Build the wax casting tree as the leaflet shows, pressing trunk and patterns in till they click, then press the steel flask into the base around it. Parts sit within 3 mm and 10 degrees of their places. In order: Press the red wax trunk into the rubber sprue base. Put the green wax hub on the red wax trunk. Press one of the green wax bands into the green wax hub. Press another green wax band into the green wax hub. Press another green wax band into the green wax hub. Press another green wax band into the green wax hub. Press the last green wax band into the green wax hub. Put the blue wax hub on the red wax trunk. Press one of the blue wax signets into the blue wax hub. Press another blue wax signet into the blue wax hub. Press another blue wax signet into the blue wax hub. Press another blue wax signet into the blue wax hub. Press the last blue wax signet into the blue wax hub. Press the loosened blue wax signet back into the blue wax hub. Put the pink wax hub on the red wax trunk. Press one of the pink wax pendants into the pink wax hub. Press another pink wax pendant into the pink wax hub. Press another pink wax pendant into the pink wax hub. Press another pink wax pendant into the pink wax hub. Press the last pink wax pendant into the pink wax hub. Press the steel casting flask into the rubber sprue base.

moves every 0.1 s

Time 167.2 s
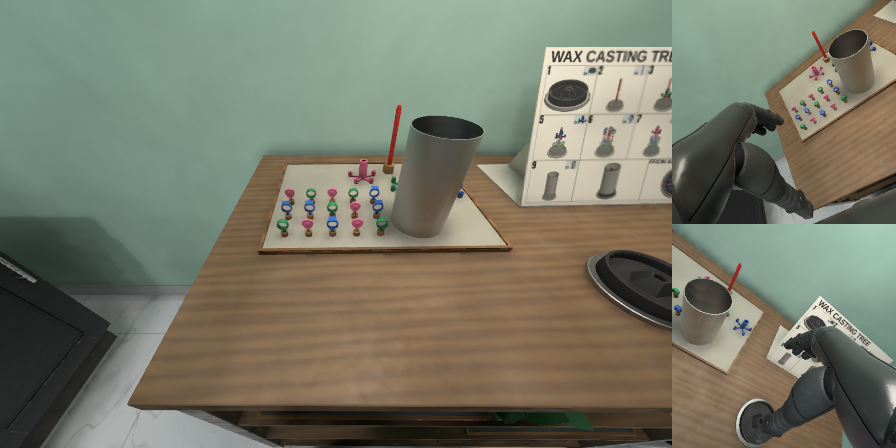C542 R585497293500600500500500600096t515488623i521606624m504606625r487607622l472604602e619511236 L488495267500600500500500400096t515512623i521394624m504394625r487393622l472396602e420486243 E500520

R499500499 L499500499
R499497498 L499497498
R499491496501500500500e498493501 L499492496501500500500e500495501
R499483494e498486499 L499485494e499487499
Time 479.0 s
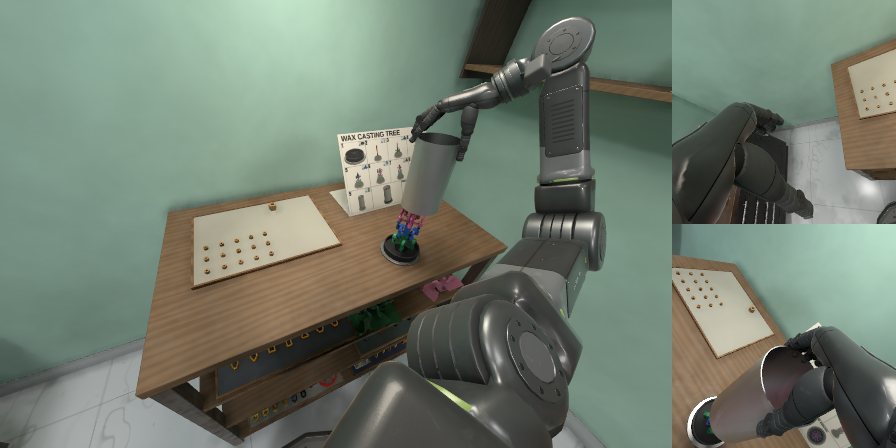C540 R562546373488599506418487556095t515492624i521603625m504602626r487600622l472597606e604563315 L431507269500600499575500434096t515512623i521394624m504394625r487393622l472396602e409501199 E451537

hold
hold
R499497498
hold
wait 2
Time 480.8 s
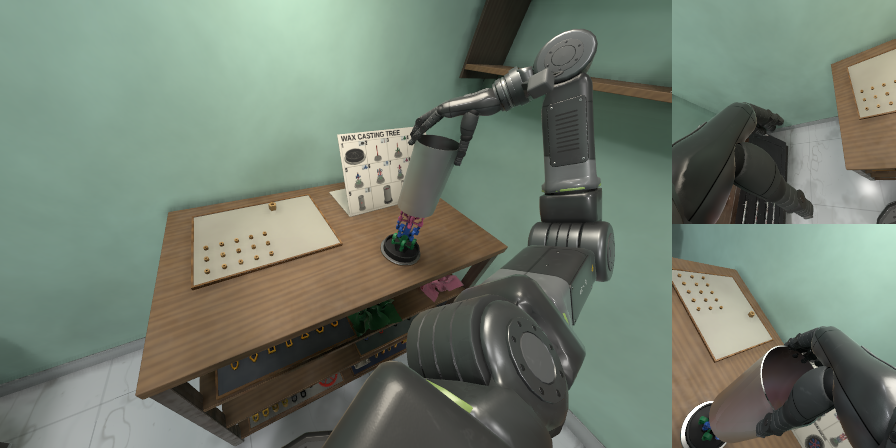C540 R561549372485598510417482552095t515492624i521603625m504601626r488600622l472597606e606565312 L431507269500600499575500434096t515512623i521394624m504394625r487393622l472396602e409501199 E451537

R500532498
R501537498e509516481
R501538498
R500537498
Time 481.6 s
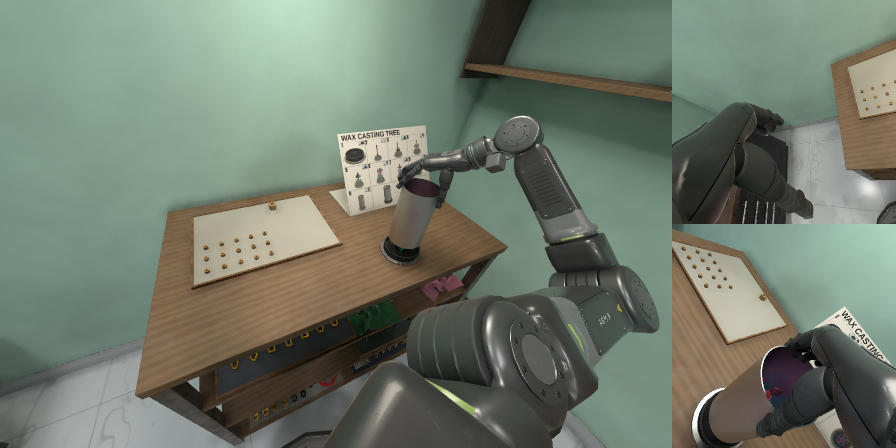C540 R561577372486598510417482553095t515492624i521603625m504601626r488600622l472597606e613576295 L431507269500600499575500434096t515512623i521394624m504394625r487393622l472396602e409501200 E451537

R501522498
R501511498
hold
hold
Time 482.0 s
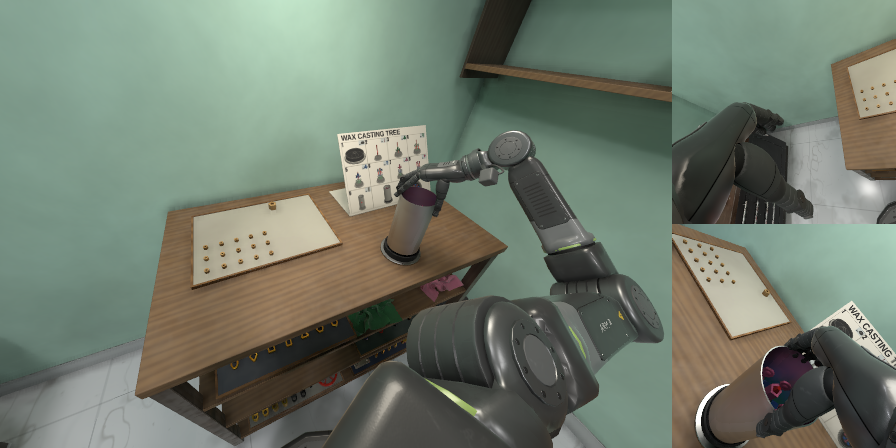C540 R561584372486598511417482553095t515492624i521604625m504601626r488600622l472597606e613579292 L431507269500600499575500434096t515512623i521394624m504394625r487393622l472396602e409501200 E451537

R500497498
hold
R500498498
R500499498500499500500
R500501497
R500504498
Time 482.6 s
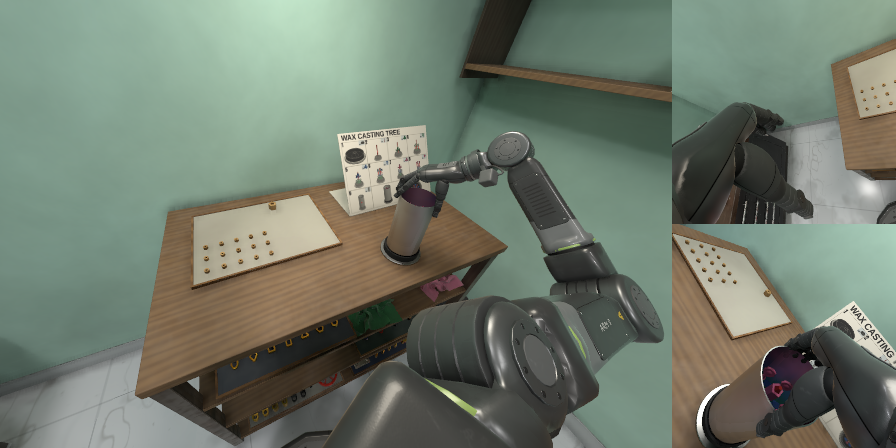C540 R561585372485598510417482552095t515492624i521604625m504601626r488600622l472597606e613579292 L431507269500600499575500434096t515512623i521394624m504394625r487393622l472396602e409501200 E451537

R500507498
R500508498
R500508498
R500508498
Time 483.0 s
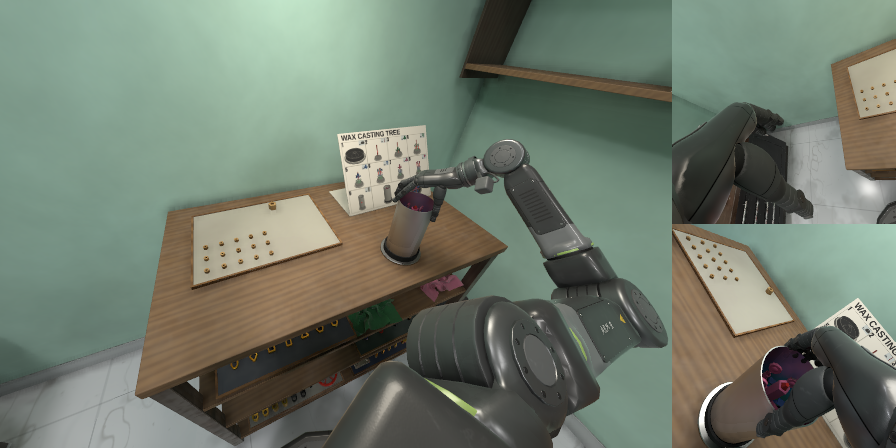C540 R561588372485598510417482552095t515492624i521604625m504601626r488600622l472597606e614580291 L431507269500600499575500434096t515512623i521394624m504394625r487393622l472396602e409501200 E451537

R500506498
hold
R501502499
R500497499
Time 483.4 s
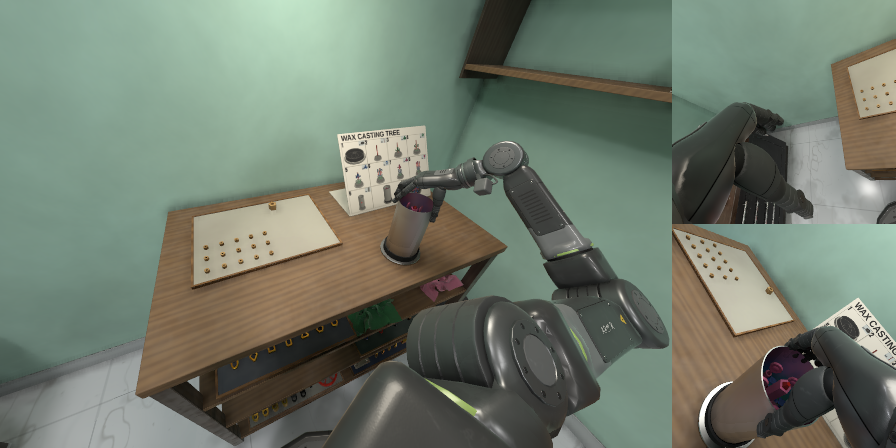C540 R561589372485598510417482552095t514492624i520604625m504601626r488600622l472597606e614580291 L431507269500600499575500434096t515512623i521394624m504394625r487393622l472396602e409501200 E451537

R500494498
R500494498
hold
hold
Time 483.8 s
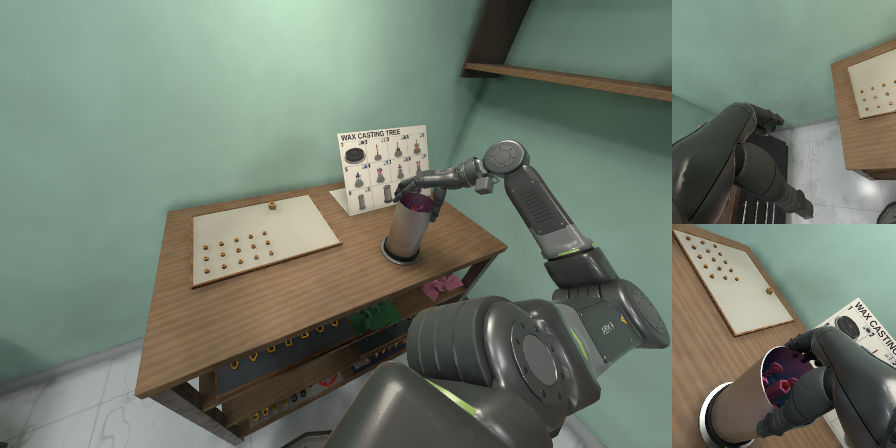C540 R561589371485598510417482552095t515492624i520604625m504601626r488600622l472597606e614579290 L431507269500600499575499434096t515512623i521394624m504394625r487393622l472396602e409501199 E451537

R500496498t498515503i498493502m501491501r501496501
Rt501500500i500501500m500500499r501500500
Rt500499500m500501500r500501500l500501500
Ri500501500m500502500r500502500l500502499
Rt499500500i500502499m500502500r500502500
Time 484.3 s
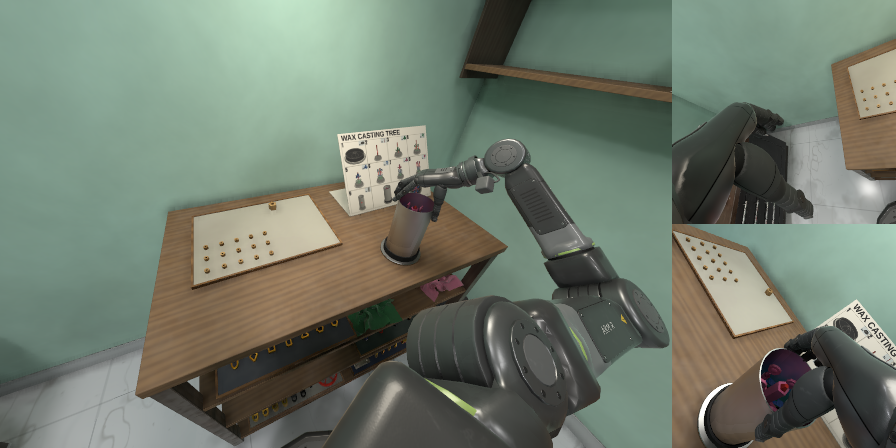C540 R561588372485598511417482552096t515488623i520604625m504603626r488602622l472597606e614579291 L431507269500600499575500434096t515512623i521394624m504394625r487393622l472396602e409501200 E451537

Rt499500500i500503499m500502500r500503500l500504498
Rt500493496i500508496m500508496r500509497l500508496
Rt500486492i500510494m500511494r500511495l500513492
Rt499487491i501509495r500509495
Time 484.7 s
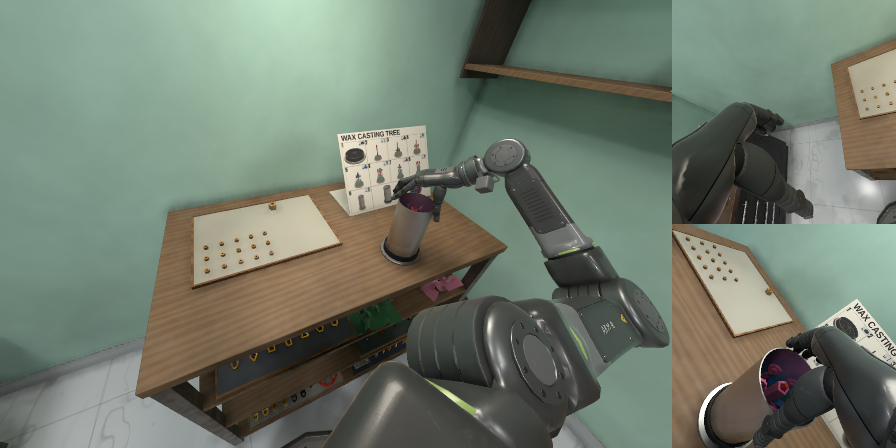C540 R561588372485598510417482552096t515483621i520609623m504609624r488608621l473602603e614579291 L431507269500600499575500434096t515512623i521394624m504394625r487393622l472396602e409501200 E451537

Rt499492495r500506497l500506496
Rt500500501l499504497
Rt500504502i500504497
Rt502504501i500504497
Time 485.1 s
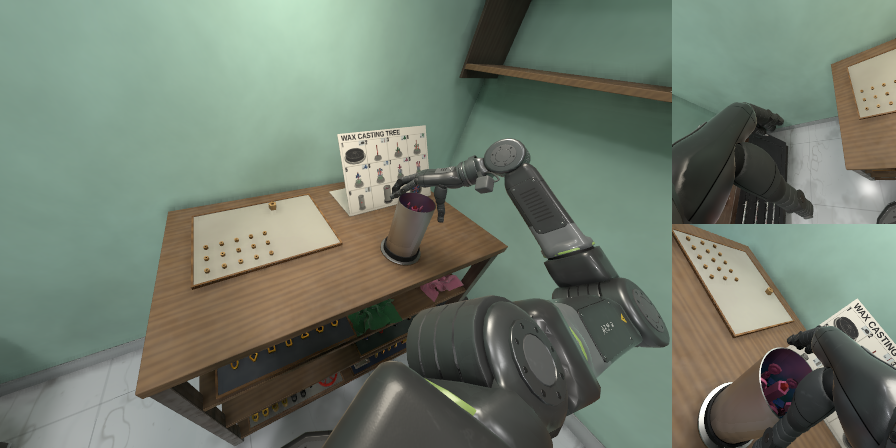C540 R561588372485598510417482552096t515476617i521614621m504616620r487616617l472612597e614579291 L431507269500600499575500434096t515512623i521394624m504394625r487393622l472396602e409501200 E451537

Rt501503501i500504497
R500494499t502501500i500504497
R500484499i500504497e497496511
R500473498t499500500i500504497e496494515
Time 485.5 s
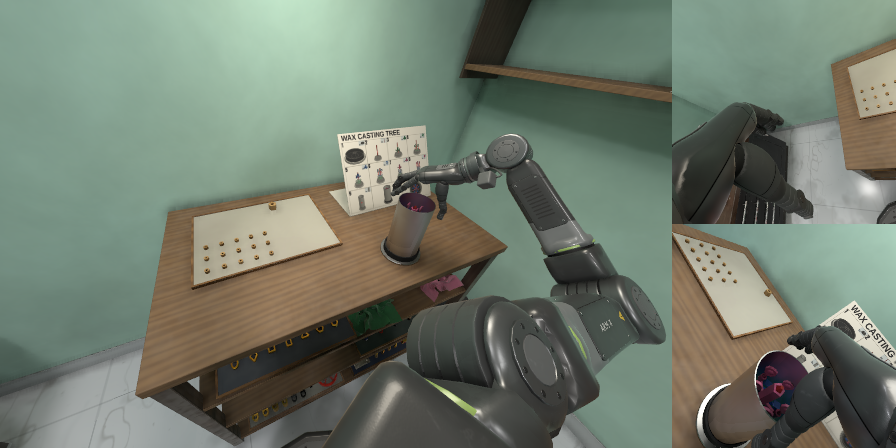C540 R561584372485598510417482552096t517479617i521614621m504616620r487616617l472613596e613579292 L431507269500600499575500434096t515512623i521394624m504394625r487393622l472396602e409501200 E451537

R500465497t499500500
R502463490t499500500i501504497
R504466478i501504497
R507474466i500504497
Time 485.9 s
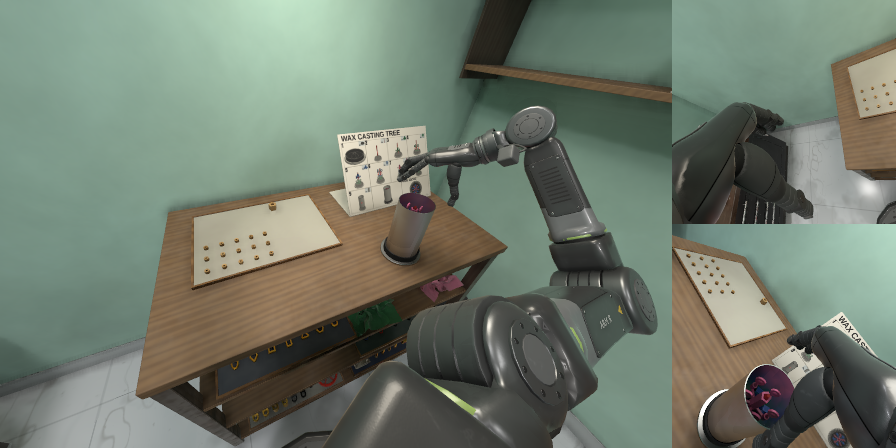C540 R562571367485598511417482552096t516479618i521614621m504616620r487616617l472613596e613576295 L431507269500600499575499434096t515512623i521394624m504394625r487393622l472396602e409501200 E451537

R509483457i500503497
R509490458e504510482
R506494466
R504496479i500504497
